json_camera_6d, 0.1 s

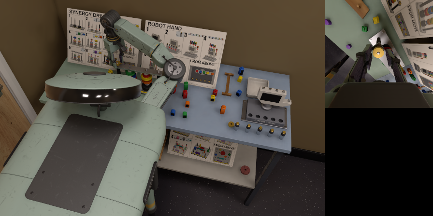R -226 -235 1463, 0 62 79, 75 -52 41, 37. Base. Camera 1175, 0 -61 -79
{"arm": {"position": [-0.226, -0.235, 1.463], "rotation": [-0.661, -0.591, 0.463, 0.750, -0.521, 0.407], "gripper": 0.037}, "base": [0.000, 0.000, 0.000]}

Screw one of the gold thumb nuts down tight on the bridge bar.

{"arm": {"position": [-0.226, -0.234, 1.463], "rotation": [-0.648, -0.600, 0.470, 0.762, -0.510, 0.399], "gripper": 0.000}, "base": [0.000, 0.000, 0.000]}
